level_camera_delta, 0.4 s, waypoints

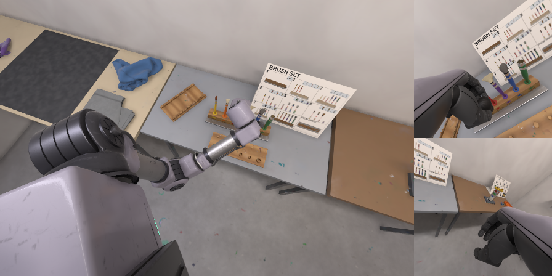R 388 565 -215, 0 100 0, 90 0 44, 24, tips 15 27 124, 22 66 125, 5 66 125, -11 40 66, -27 38 60. L 155 675 374, 1 100 0, -30 0 -95, 22, tips 15 -27 124, 22 -64 125, 5 -63 125, -12 -43 56, -28 -40 51. Base. Head 64 68. Camera 1684, 0 93 37, 100 0 0

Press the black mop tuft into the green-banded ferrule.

R500500500500500500501t500499500i500500500m500501500r500500500l500500499 L641471521501503499485t502480494i499508498m500511495r500501501l500501501 B500500500
